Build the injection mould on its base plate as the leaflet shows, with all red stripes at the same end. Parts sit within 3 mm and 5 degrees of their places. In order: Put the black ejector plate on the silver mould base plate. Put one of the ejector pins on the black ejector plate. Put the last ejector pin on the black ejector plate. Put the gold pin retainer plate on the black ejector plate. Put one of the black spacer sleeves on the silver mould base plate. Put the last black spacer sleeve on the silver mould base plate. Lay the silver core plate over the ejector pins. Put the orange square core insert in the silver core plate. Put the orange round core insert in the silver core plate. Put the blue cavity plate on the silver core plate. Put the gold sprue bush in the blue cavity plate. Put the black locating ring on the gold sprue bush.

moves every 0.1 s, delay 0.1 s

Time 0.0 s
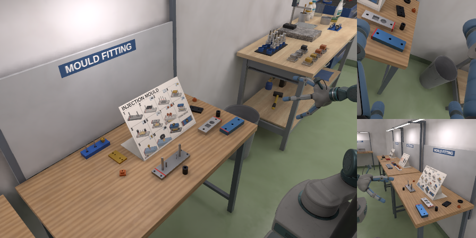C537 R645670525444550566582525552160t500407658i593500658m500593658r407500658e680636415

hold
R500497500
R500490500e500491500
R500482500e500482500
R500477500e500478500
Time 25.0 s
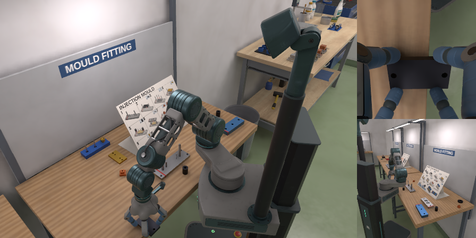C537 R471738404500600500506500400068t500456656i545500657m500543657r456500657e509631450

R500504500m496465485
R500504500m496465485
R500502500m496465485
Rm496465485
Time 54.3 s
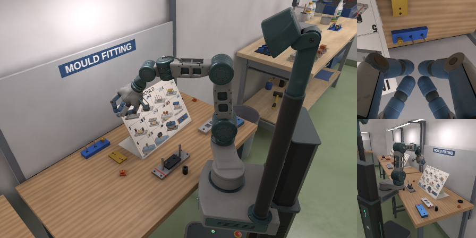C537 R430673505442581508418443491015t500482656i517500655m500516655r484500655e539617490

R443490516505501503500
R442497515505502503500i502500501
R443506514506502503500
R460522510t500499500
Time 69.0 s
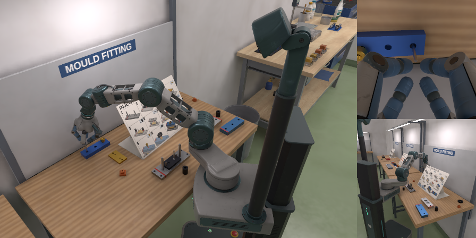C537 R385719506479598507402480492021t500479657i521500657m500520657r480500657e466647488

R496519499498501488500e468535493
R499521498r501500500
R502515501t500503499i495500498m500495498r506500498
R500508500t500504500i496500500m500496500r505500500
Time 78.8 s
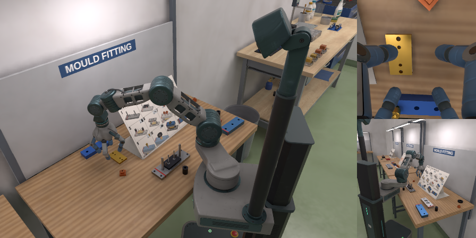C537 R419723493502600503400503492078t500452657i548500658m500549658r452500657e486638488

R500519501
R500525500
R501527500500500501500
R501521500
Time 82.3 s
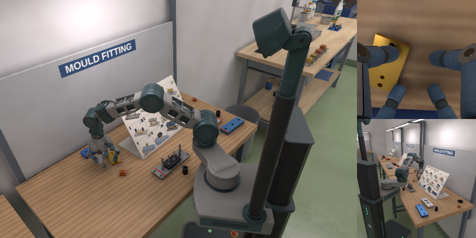C537 R411737491502600503400502492071t500453657i543500657m500543657r457500657e477645486

Rt500499500
hold
hold
R500491500t500495500i505500500m500506500r494500500
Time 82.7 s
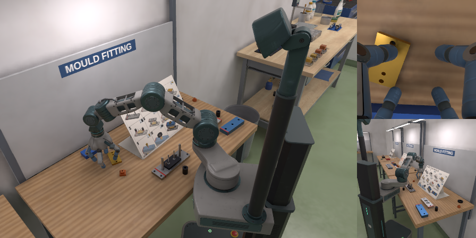C537 R411735491502600503400502492077t500451657i548500657m500548657r452500658e478644486

R500480501
R502469502r496500500
R506465505499500501500
R514479514498500501500
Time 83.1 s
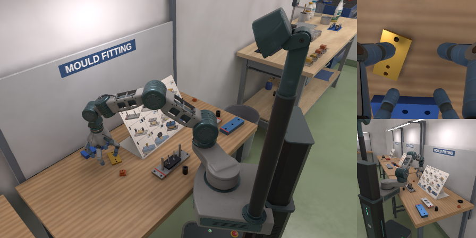C537 R412725491501600503400501492087t500447657i553500657m500553657r447500658e482639487

R520499521
R516513517499500500500e513503512
R509517508499499500500e506507508
R503512502e501504503
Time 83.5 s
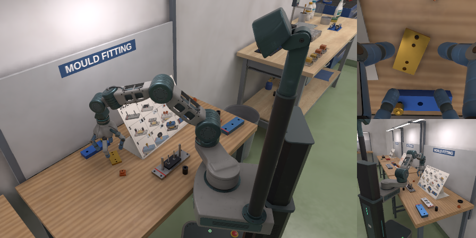C537 R418725498500600501400500492088t500447657i553500657m500553657r447500658e487639491

hold
R500500500
hold
R500500500500501500500
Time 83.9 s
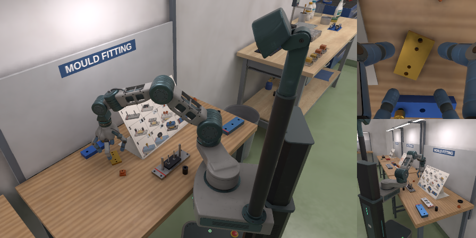C537 R419727498500600500400500491088t500447657i553500657m500553657r447500658e487639492

R501504500500505500500
R503508501500511500500
R504512502500517500500
R504516502500520500500
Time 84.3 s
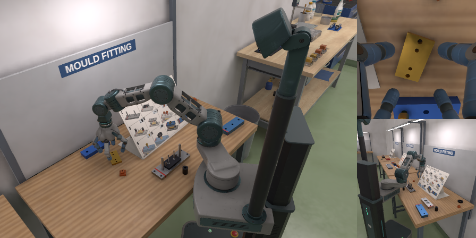C537 R420730499500600500400500503088t500447657i553500657m500553657r447500658e487639492

R503518501500519500500
R502518501500516500500r501500500
R500514501500509501500t500506499i492500499m500492499r509500498
R500509500t500505500i496500500m500495500r505500500
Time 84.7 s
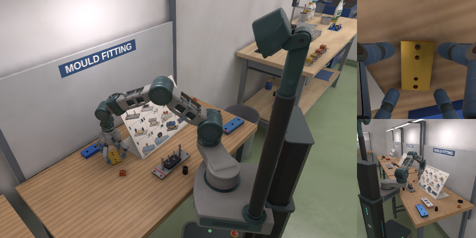C537 R421737499500600500404500528087t500447657i553500657m500553657r448500658e485641492

Rt500505500i495500500m500495500r505500500
Rt500504501i496500501m500496501r504500501
Rt500505500r504500500
Rt500505500i496500500m500496500r505500500
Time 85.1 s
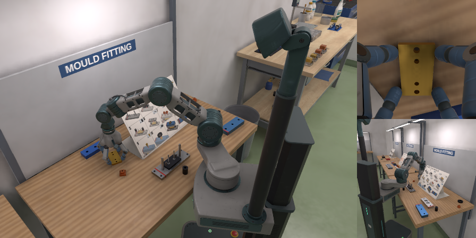C537 R421739499500600500404500529073t500454658i546500657m500546657r455500657e485641492

Rt500502500i499500500m500495500r501500500
Rt500505499i491500498m500491498r508500498
hold
Rt500506498i491500498m500492498r508500498
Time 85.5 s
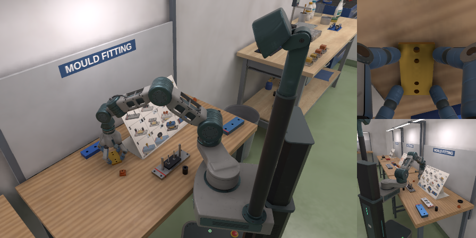C537 R421738499499600500404499529062t500458657i541500657m500540656r460500656e485641492

Rt500506499i492500499m500493499r508500499
Rt500505499i492500498m500492498r508500498
Rt500505499i491500498m500491498r510500498
Rt500506498i490500497m500490497r511500497
Rt500507499i488500497m500488497r512500497
Rt500508498i487500496m500487496r514500496
hold
Rt500509497i485500495m500484495r516500495
R500500500t500510497i483500495m500483495r517500495
R500490500500502500500t500511497i482500494m500482494r519500494
R500477498500504500500t500512497i481500494m500481494r520500494
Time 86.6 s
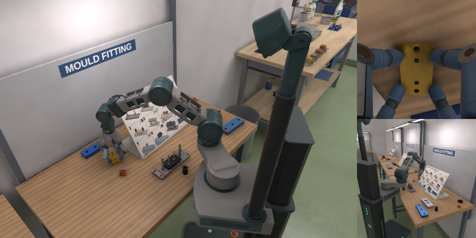C537 R421738499500600500404500529059t500461656i539500657m500539657r461500657e486641492

R500461490500509500500t500513496i480500493m500479493r521500493
R502452480499513500500i478500492m500478492r522500492
R506453466500516500500t500514495i477500492m500477492r523500491
R513460458500519500500t500515495i476500491m500476491r525500491e518483483
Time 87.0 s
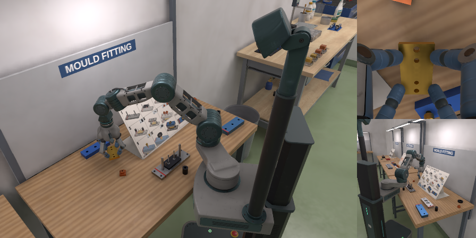C537 R421721493499600500410499544059t500461657i539500657m500539657r461500657e491632488

R526470457500521499500t500516495i475500491m500475491r526500490
R540478464500523499500t500517494i474500490m500474490r527500489
R552484478499524500500i473500489m500472489r528500489
R559488491499523500500t500518493i471500488m500471488r529500487
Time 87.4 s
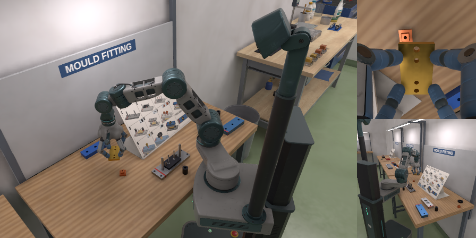C537 R434710477500600501429499570059t500461657i539500657m500539657r461500657e507624483

R562490503499523500500t500519493i470500488m500470488r530500487
R561491510499524499500t500520492i469500487m500469487r531500486
R561491514499523499500t500521492i468500486m500468486r533500485
R561492515500522499500i467500486m500467486r534500485
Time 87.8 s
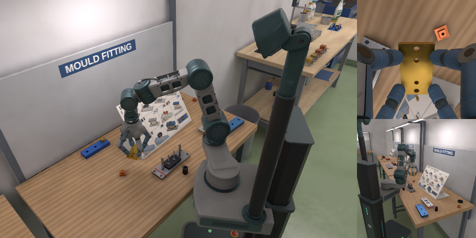C537 R460706478499600500458499591059t500461657i539500657m500539657r461500657e532617487

R561495516500520499500t500522491i466500485m500466484r534500484
R559499515500518499500
R551509513499515499500
R541520511499512499500
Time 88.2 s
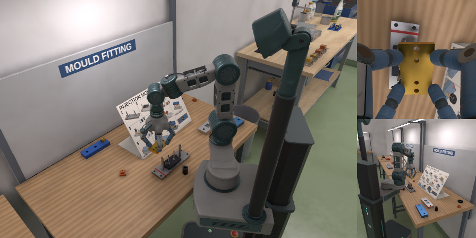C537 R486705485499600501485499599059t500461657i539500657m500539657r461500657e556615488

R523526506500507499500
R508525502
R501515500
R500504500
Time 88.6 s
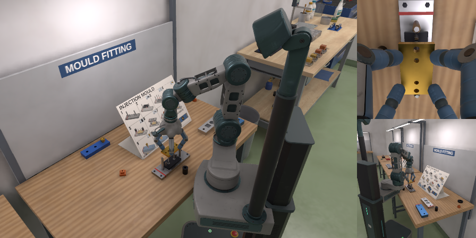C537 R494716487500600500494500600059t500461657i539500657m500539657r461500657e557615488

hold
hold
hold
R499499500
R499500500501499499500
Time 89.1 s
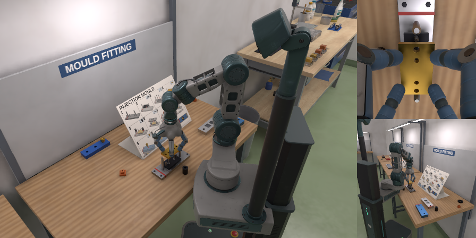C537 R494716487500600500494500600059t500461657i539500657m500539657r461500657e557615488

R499501500
R500502500
R500503500
R500504500
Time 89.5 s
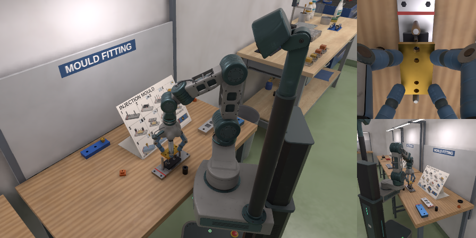C537 R494717487501600501493499600059t500461657i539500657m500539657r461500657e556615488

R500504499
R500504499
R500504500
R500505500
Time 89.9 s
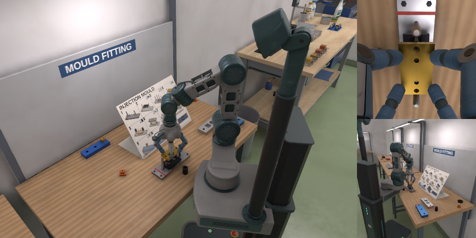C537 R494719487501600501493499600059t500461657i539500657m500539657r461500657e554615488

R500505500
R500504500
R500504500
R500504500
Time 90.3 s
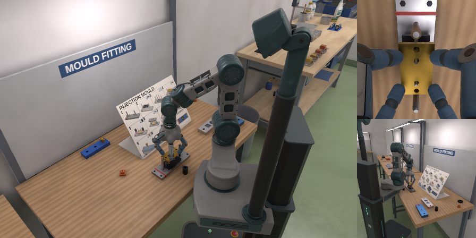C537 R494722487501600501493499600059t500461657i539500657m500539657r461500657e552615488

R500505500
R500505500
R500504500
R501504500
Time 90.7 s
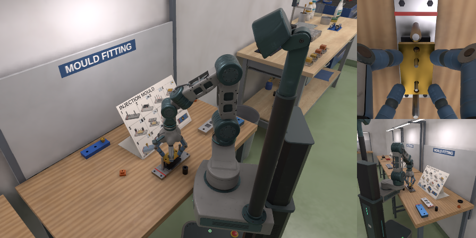C537 R494724487501600501493499600059t500461657i539500657m500539657r461500657e551616488

R500505500
R500505500
R500504500
R500504500
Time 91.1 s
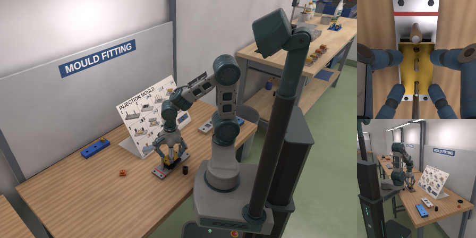C537 R494727487501600501493499600059t500461657i539500657m500539657r461500657e549616488

R500505500
R500505500
R500504500
R500504500e497502497
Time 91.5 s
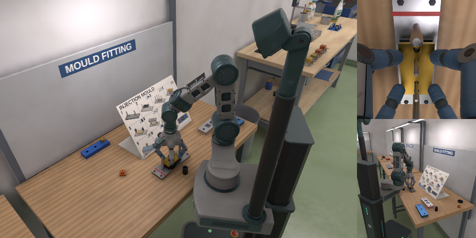C537 R494729487501600501493499600059t500461657i539500657m500539657r461500657e547616488

R500504500e497503497
R500502500
hold
hold
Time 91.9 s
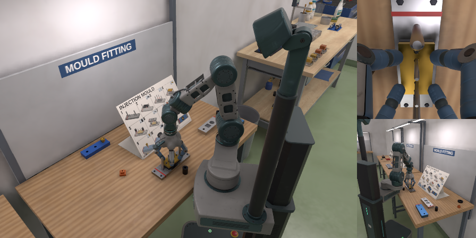C537 R494731487501600501493499600059t500461656i539500657m500539657r461500657e546616487

R500501500i467500485m500467485
Rt500515495i476500491m500476491r525500490
Rt500502499i494500498m500494498r506500498
Rt500492501i507500501m500507501r493500501
Rt500490501i510500501m500510501r490500501
Rt500489501i511500501m500511501r489500501
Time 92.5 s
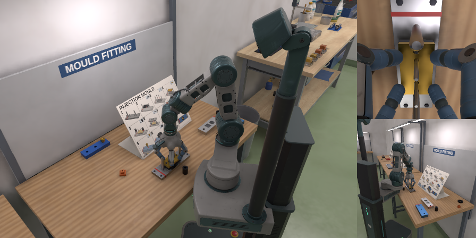C537 R494731487500600501493499600069t500455657i543500657m500543657r457500657e546616487

R500500500m500506500r492500500
Rt500499500i502500500m500501500r498500500
Rt500501500i499500500r501500500
hold
Rt500501500
hold
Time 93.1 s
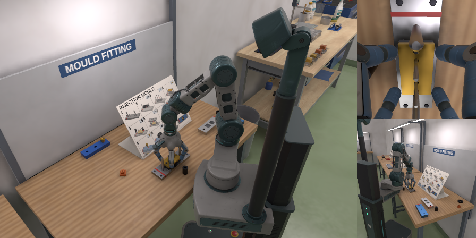C537 R494731487501600501493499600077t500451657i548500657m500548658r452500658e546616487

R500498500
R500488500
R500476500
R499462498500500503500
R496451495500500506500t500506500i494500500m500494500r506500500
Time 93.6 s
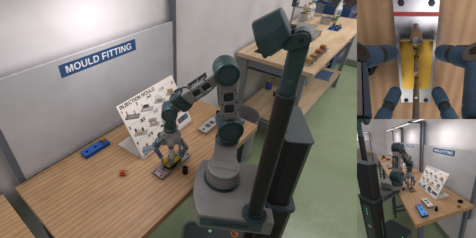C537 R494724487500600501493499600077t500452657i548500657m500548658r452500658e554615487

R490448488500500508500t500512500i488500500m500488500r512500500
R482453480499500509500t500512500i488500500m500488500r512500500
R473472470497500510500t500512500i488500500m500488500r513500500
R468493465496500510500t500502500i496500499m500495499r505500499
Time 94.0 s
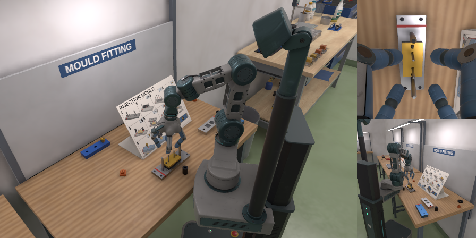C537 R488703481486599500493499600054t500464657i537500657m500537658r463500658e564616489

R474509471496500508500t500510496i484500494m500484494r516500494
R484515482497500505500t500503499i496500499m500496499r504500499
R493510492t500510497i486500495m500486495r515500495
Rt500499502i503500503m500504503r496500503
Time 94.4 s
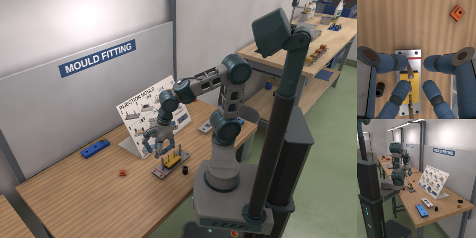C537 R478706470477597496493503600035t500472655i526500655m500526655r474500655e558615489

Rt500503500i495500499m500494499r506500499
Rt500495502i506500503m500506503r494500503
Rt500497501i505500502m500505502r494500502 B499500499
B492500490
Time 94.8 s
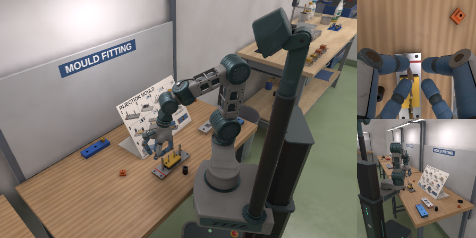C537 R478707470477597495493503600034t500472656i525500656m500525656r476500656e558615489

B479501473
R502499500500500501500 B466501455
R503499500 B457502445
R501500500 B454502441
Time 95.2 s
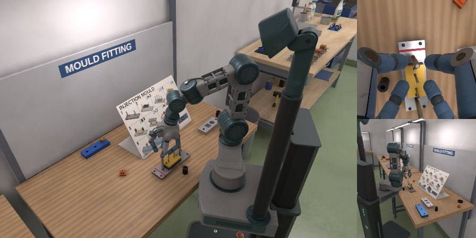C537 R492707476476597498503503600039t500470657i529500657m500529657r471500657e577615487

B456502445
B464502456
B477501471
R498501500
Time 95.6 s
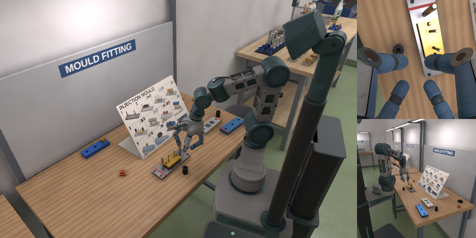C537 R515706484475597502519503598039t500470657i529500657m500529657r471500657e598615482

R497501499
hold
hold
hold
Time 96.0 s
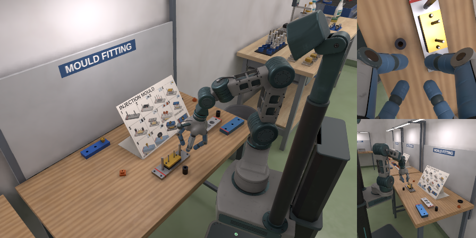C537 R516707483476597502519503598039t500470657i529500657m500529657r471500657e598615482

hold
R500489500
R500481498
R496489488
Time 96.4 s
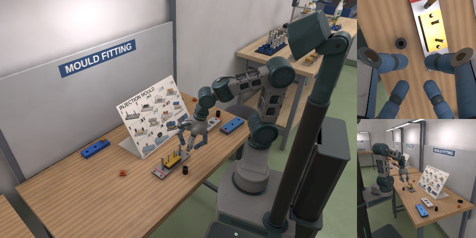C537 R516703483475597502519503598039t500470657i529500657m500529657r471500657e600615482

R492505479499500499500
R492525479498500498500
R495540485498499498500
R498539492
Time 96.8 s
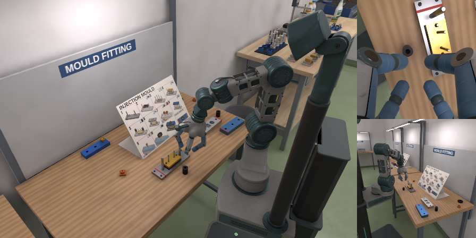C537 R513709476477597500519504598039t500470657i529500657m500529657r471500657e591615483

R499529497499500500500
R500515500
R501505501
hold
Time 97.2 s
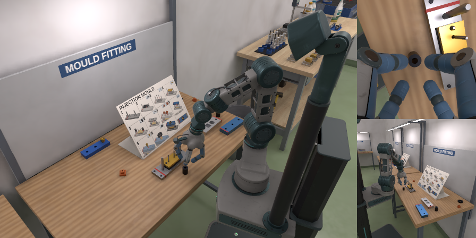C537 R513719475478598499519505598039t500470657i529500657m500529657r471500657e586615482

hold
R497507499500500495500
R494514499500500490500
R492521499501500486500
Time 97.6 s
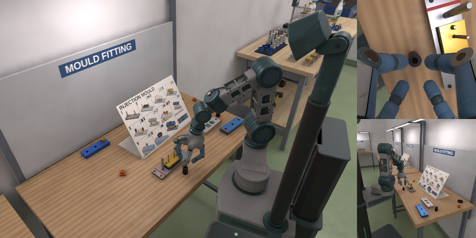C537 R512721474483598499519504598039t500470657i529500657m500529657r471500657e580616482

R494524499501500485500
R496523500500500490500
R498518500t500503500i497500500m500498500r503500500
R501512500t500502499i496500498m500495498r505500498
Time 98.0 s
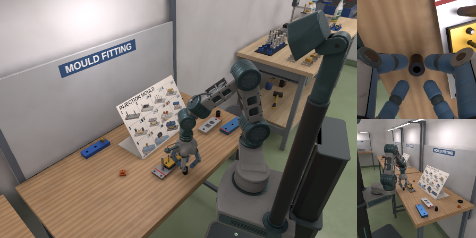C537 R510731474500600500520500598039t500470657i529500657m500529657r471500657e564619482

R501507500t500502500i498500500m500498500r503500500
Rt500502499i495500498m500495498r505500498
Rt500501501i500500501m500501501r500500501
R500500500t500502500i497500499m500496499r504500499
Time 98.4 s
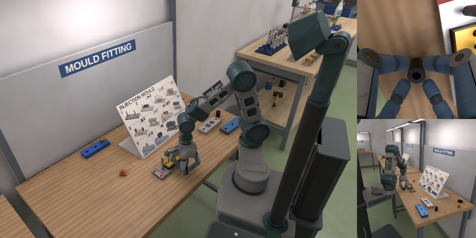C537 R511734474500600500520501598032t500474656i524500656m500525656r476500656e563619481

Rt500502501i499500501m500498501r502500501
Rt500504501i498500501r503500501
Ri498500501m500498501r503500501
Rt500505500i497500501m500497501r504500501
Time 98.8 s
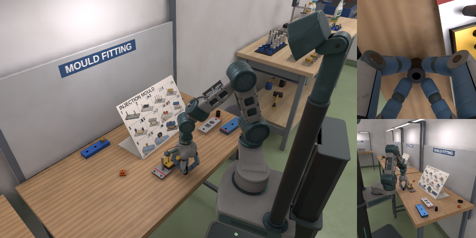C537 R511734474500600500519501598026t500477658i523500657m500523657r478500658e563619481

Rt500506500i496500501m500496501r500500499
Rt500504500i495500500m500500501r499500500
R500500500t500504498i495500498m500495497r507500497
Rt500507495i490500494m500487493r515500494
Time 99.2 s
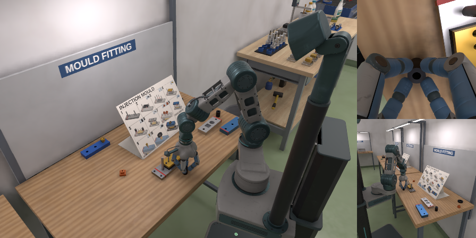C537 R510734474500600500519501598023t500480658i520500658m500522658r478500658e563619481

Rt500508495i488500493m500485492r516500493
Rm500486493r514500494
hold
hold
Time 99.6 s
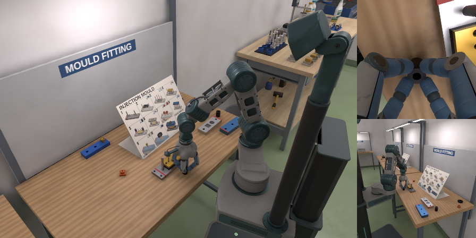C537 R511734474500600500520500598021t500481657i520500657m500521657r480500657e563619481

R500487500500499499500
R499473500501498499500
R496459500501495500500i488500494m500486493
R490450500501492500500t500509496i486500493m500484492r516500492
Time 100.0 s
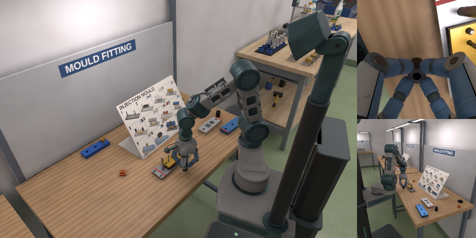C537 R510724474500600500516500599021t500481657i520500657m500521657r480500657e569617482

R477448501501490499500t500510495i484500492m500482491r518500491
R464454502501489498500t500511495
R453472502501489498500
R449489503501491498500r518501491
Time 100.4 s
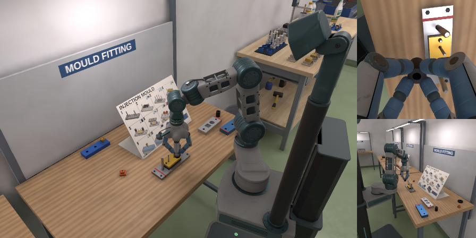C537 R496705475501600501500499600020t500481657i520500657m500520657r481500657e563617483

R459505502501494499500
R475513501500496500500
R489510500
hold
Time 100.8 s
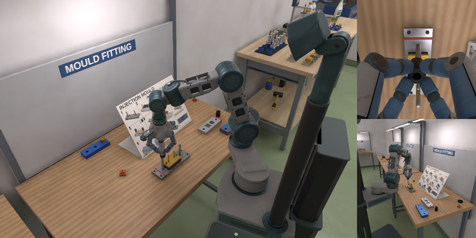C537 R484708475503600502493499600020t500481657i520500657m500520657r481500657e550620482

Ri483501491m499481490r518501491
hold
R501500501
R500503501
